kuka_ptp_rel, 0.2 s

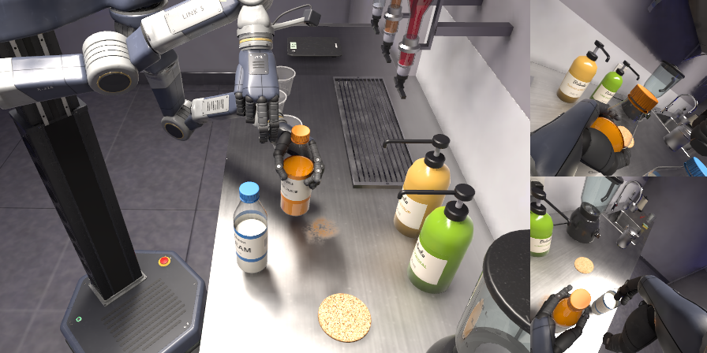R joints -61 98 25 14 -65 -109 81, 480 218 274, -1 0 -100, 76 -65 -1, 55, tips 15 12 124, 24 81 125, 6 82 125, -10 40 66, -21 39 60. L joints 88 15 -69 113 53 -46 47, 534 246 161, 60 -76 -26, -78 -62 -1, 42, tips 15 -25 123, 21 -92 127, 4 -72 124, -13 -83 122, -28 -86 109. Torso joints 629. Camera 962 -244 749, -54 51 -67, 69 72 0

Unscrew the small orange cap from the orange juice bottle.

R: PTP_REL {A1 0.00, A2 -0.10, A3 0.01, A4 0.03, A5 0.01, A6 0.06, A7 0.03}
R: GRIP(55.1)
L: PTP_REL {A1 3.38, A2 -14.44, A3 3.07, A4 3.13, A5 -0.39, A6 -8.55, A7 -12.78}
L: GRIP(27.2)
